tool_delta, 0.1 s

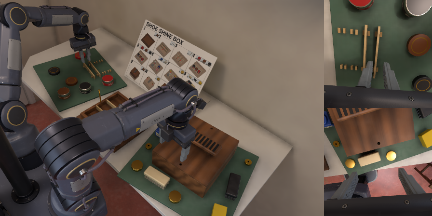R 72 701 525, 0 100 0, 68 0 -73, 80. L -331 838 1154, 0 100 0, -82 0 -57, 20. Base. Camera 1825, 4 71 70, 100 -5 0

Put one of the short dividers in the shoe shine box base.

R500500500 L488498520501500501500 B500500500
